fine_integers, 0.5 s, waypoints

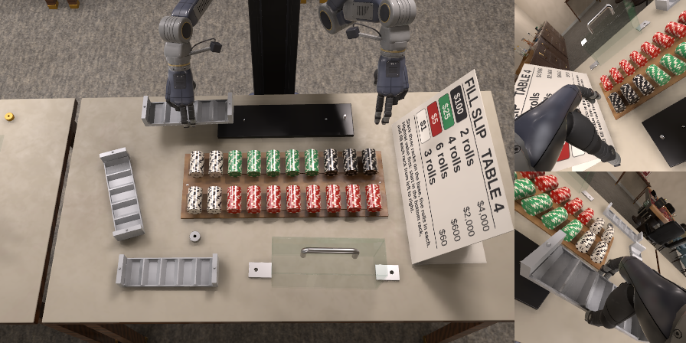R 278 -240 79, 0 0 -100, 100 1 0, 69, tips 15 8 125, 24 92 126, 6 92 125, -10 42 56, -22 42 51. L 317 273 174, 0 0 -100, -100 0 0, 96, tips 15 12 123, 24 -105 124, 6 -106 125, -10 -40 67, -21 -39 60. Base. Camera 1061 -5 1303, -43 -3 -90, -1 100 -3
27805,-23990,7872,22058,22348,-36,6897,1504,812,12457,2362,9216,12576,617,9201,12530,-1006,4210,5615,-2199,4225,5090,31718,27315,17372,22209,-22209,-27,9600,1505,1229,12299,2394,-10539,12435,595,-10618,12530,-966,-3969,6654,-2077,-3856,6004,0,0,0

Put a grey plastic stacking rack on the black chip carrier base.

27124,-4736,8031,22211,22299,38,5399,1729,4076,11928,2303,7811,12603,543,7257,12305,-1017,4229,5604,-2150,4185,5114,31740,27333,17360,22209,-22212,-17,9600,1501,1198,12309,2312,-10566,12424,601,-10620,12530,-966,-3977,6637,-2053,-3855,6004,-21,-2,0
